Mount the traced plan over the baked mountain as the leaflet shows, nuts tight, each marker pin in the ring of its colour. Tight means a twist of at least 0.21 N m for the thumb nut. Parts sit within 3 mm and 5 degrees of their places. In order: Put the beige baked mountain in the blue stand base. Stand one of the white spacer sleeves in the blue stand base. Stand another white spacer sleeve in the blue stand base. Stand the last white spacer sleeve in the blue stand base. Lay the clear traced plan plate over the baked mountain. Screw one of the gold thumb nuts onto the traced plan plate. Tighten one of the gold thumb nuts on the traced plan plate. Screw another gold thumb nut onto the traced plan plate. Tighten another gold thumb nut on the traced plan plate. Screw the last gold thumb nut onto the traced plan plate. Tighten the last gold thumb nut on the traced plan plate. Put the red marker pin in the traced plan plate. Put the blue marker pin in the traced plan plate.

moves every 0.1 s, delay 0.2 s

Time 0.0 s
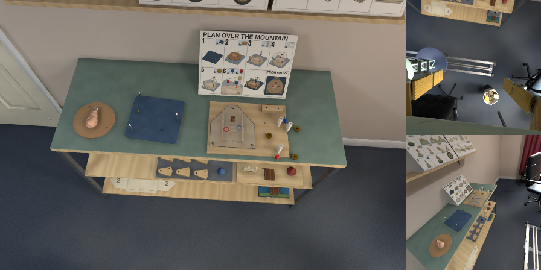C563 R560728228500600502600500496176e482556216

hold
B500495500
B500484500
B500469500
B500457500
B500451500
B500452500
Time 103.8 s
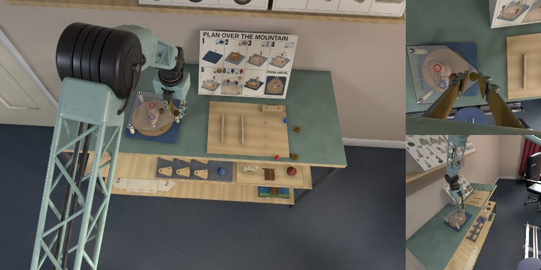C563 R477777419501600502599500486034e458608337

R500500500500460500500
R500499500500460500500
R500500500500460500500
R501500500500460500500
R501500500500460500500
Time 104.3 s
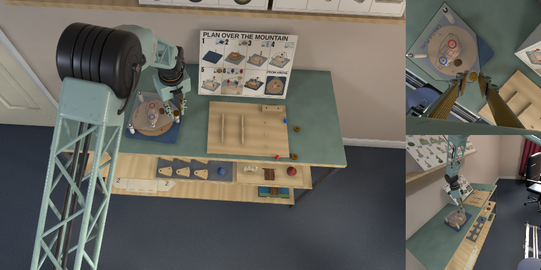C563 R475777419499600501580500560034e458608338

R500499500500460500500
R500500500500460500500
R500500500500460500500
R500500500500460500500
R500500500499460500500
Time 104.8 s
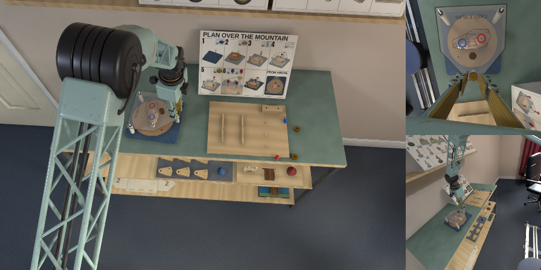C563 R474777417499600500507500600034e458608337

R500500500499460500500
R500500501500459500500
R500500500500459500500
R500500500500465500500
R500501501500481500500
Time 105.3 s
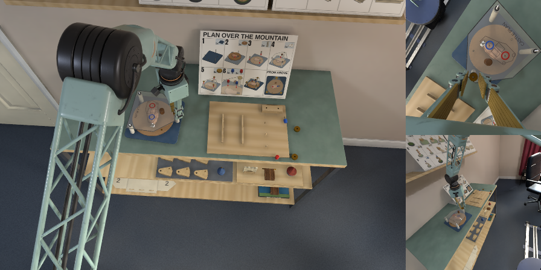C563 R474777415499600499441501580034e458608338

hold
R500500500
hold
hold
R500500500500500500485
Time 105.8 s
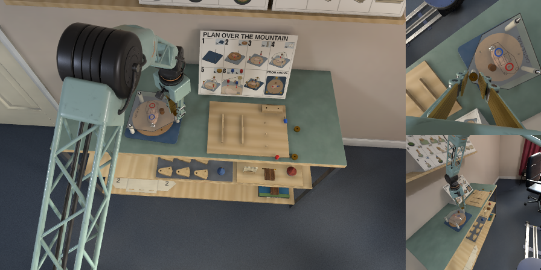C563 R475777415499600498428501569034e458609338

hold
hold
hold
hold
R500500500500512500500
R500500500500529500493
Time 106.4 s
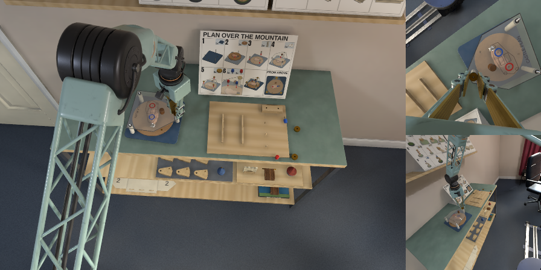C563 R475777415499600498428501569025e458609338

R500500500500539500500
R500500500501541500500
R500500500501540500504
R500500500500540500500
R500500500500540500500
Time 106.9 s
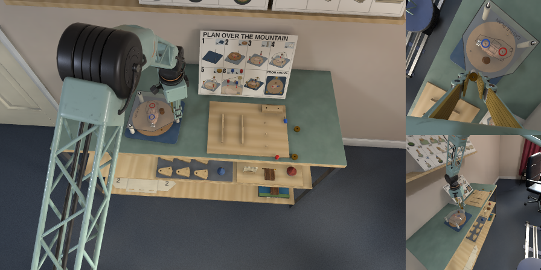C563 R474777416499600500481500598025e458608338

R500500500500540500500
R500500500500540500500
R500500500501540500500
R500500500501541500500
R500500500500541500500
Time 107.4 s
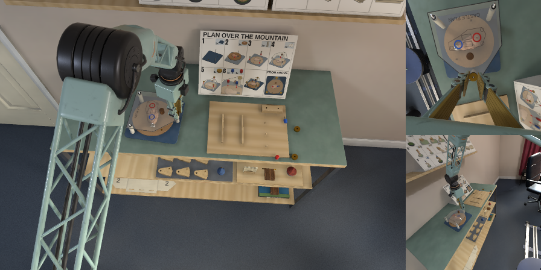C563 R474777418499600501555500584025e458609338

R500500500500540500500
R500500500500540500500
R500500500501540500500
R500500500501540500500
R500500500500540500500
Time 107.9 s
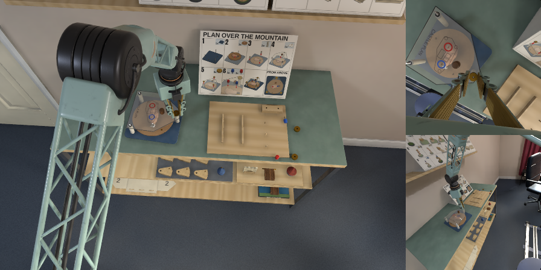C563 R476777419500600502598500520025e458608338

R500500500500540500500
R500500500500541500500
R500500500500541500500
R500500500500540500500
R500500500500540500500
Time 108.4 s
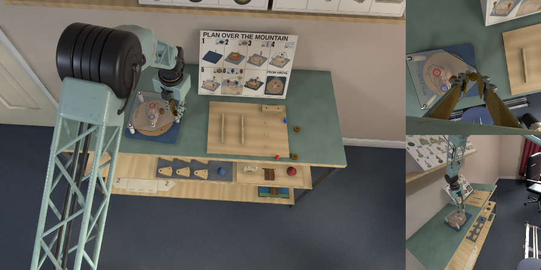C563 R478777419502600501584499445025e458609338

R500500500501540500500
R501500500501540500500
R501500500500540500500
R501500500500540500500
R501500500501540500500
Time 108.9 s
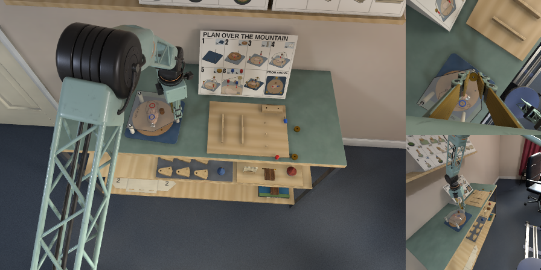C563 R479777417503600500514500401025e458609338

R501500500501540500500
R501500500500541500500
R501500500500541500500
R501500499500540500500
R501500499500540500500
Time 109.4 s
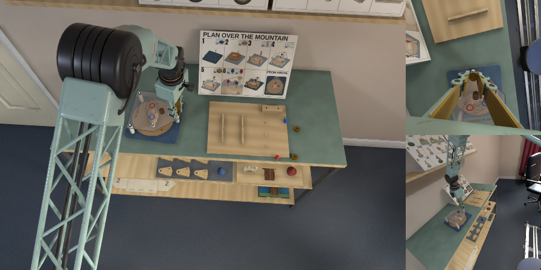C563 R479777415502600499446500416025e458609338

R501500499500540500500
R500500499500540500500
R500500499500541499500
R500500499500531499500
R500499499500514500500
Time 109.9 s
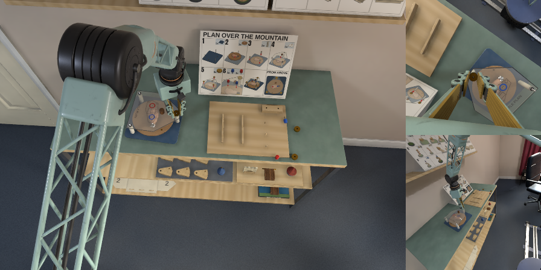C563 R477778414501600498403500478025e458609338

hold
R500499499500500500500
hold
R500499499500500500514
R500499499500500500509
hold
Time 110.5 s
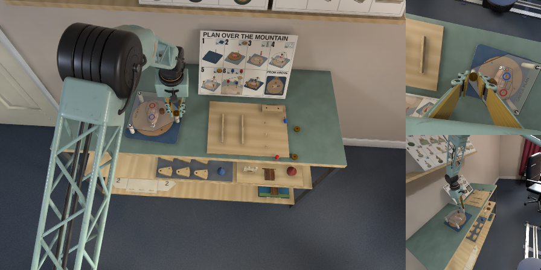C563 R477778414500600498400500498025e458609338

R500500500
R500501500500490500500
R500500501500473500500
R500500501500463500500
R500500500500461500500
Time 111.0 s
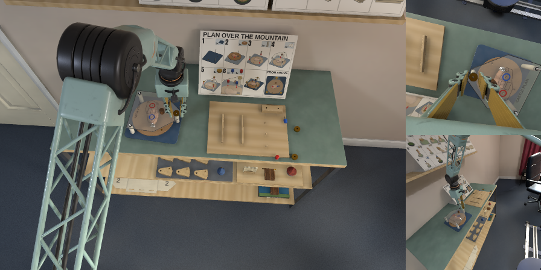C563 R477777414501600498401500487034e458608338

R500500500500461500500
R500500500500461500500
R500500500499461500500
R500500500499461500500
R500499500500461500500
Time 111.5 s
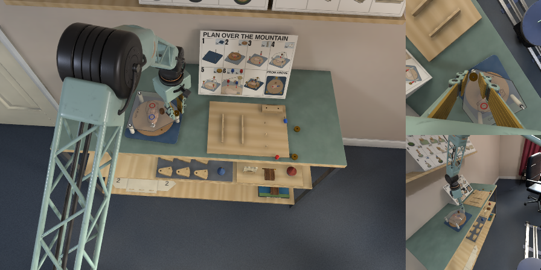C563 R479777415502600499437500422034e458609338

R500500500500461500500
R500500500500461500500
R500500500500461500500
R500500500500461500500
R500500500500461500500
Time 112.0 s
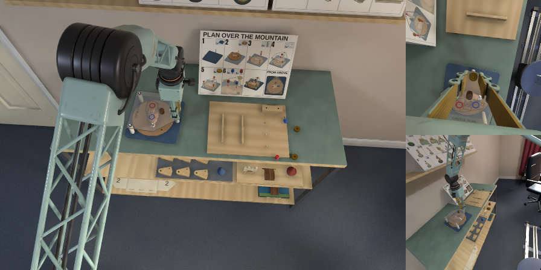C563 R480777417502600500508500400034e458608338

R500500500500461500500
R500499499500461500500
R500500500499461500500
R500501500499461500500
R500501500500462500500
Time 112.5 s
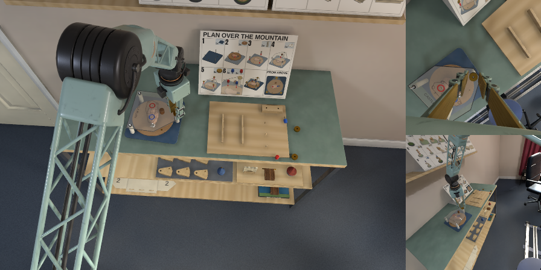C563 R478777419502600502579500439034e458608338

R500499500500462500500
R500499501500461500500
R500500500500461500500
R500500500500461500500
R500500500500461500500
